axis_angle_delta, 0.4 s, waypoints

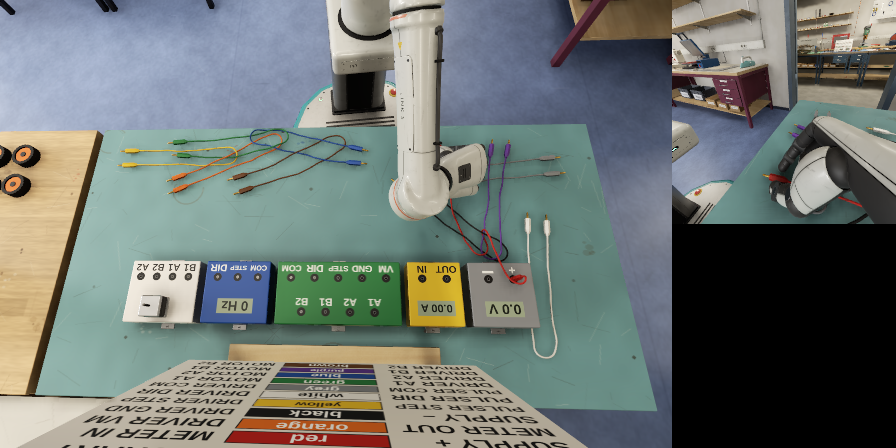R 479 141 19, -62 -4 -79, -6 100 0, 7, tips 24 46 176, 23 87 177, 9 61 101, -14 57 90, -30 56 81. Base. Camera 896 -118 774, -32 -2 -95, 7 100 -5

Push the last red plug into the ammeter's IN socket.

position: -0.1 -0.1 -0.3; rotation: -0.99 -0.06 0.12 0.2; gripper: 0.0; thumb: -0.1 0.9 -0.2; index: 0.1 -0.9 -0.2; middle: 0.0 0.0 -0.7; ring: 0.0 0.1 -0.7; little: 0.0 0.2 -0.5
base: 0.0 0.0 0.0
